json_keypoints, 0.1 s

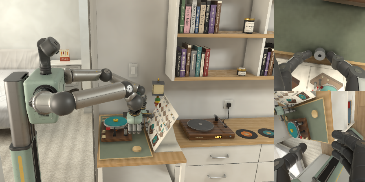R 539 -287 336, 7 61 -79, -9 -78 -61, 50, tips 0 -35 145, 23 33 147, 0 33 147, -23 33 146. L 679 318 28, 0 -4 -100, -5 100 -4, 29, tips 0 24 145, 23 -95 135, 0 -23 146, -23 -101 130. Base. Camera 367 -1552 954, 13 94 -32, 99 -14 2
{"right": {"points": [529.6, -359.7, 430.5, 541.8, -259.0, 357.4, 535.3, -314.1, 314.2], "thumb": [0.0, -35.3, 145.0], "index": [23.0, 32.9, 146.6], "middle": [0.0, 32.7, 146.5], "ring": [-23.0, 33.2, 146.4]}, "left": {"points": [678.4, 323.0, 147.4, 677.7, 342.2, 26.5, 680.0, 293.2, 28.6], "thumb": [0.0, 23.8, 144.6], "index": [23.0, -95.4, 135.3], "middle": [0.0, -22.9, 146.4], "ring": [-23.0, -101.4, 130.3]}, "base": [0.0, 0.0, 0.000]}

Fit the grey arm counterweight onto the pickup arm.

{"right": {"points": [530.2, -359.5, 430.2, 542.3, -258.8, 357.0, 535.8, -313.8, 314.0], "thumb": [0.0, -35.0, 144.9], "index": [23.0, 32.7, 146.2], "middle": [0.0, 32.6, 146.6], "ring": [-23.0, 33.3, 146.3]}, "left": {"points": [678.6, 323.2, 145.7, 677.8, 340.2, 24.8, 680.0, 295.0, 26.9], "thumb": [0.0, 20.8, 144.6], "index": [23.0, -102.4, 129.3], "middle": [0.0, -19.9, 146.4], "ring": [-23.0, -103.2, 129.3]}, "base": [-0.1, 0.2, 0.000]}
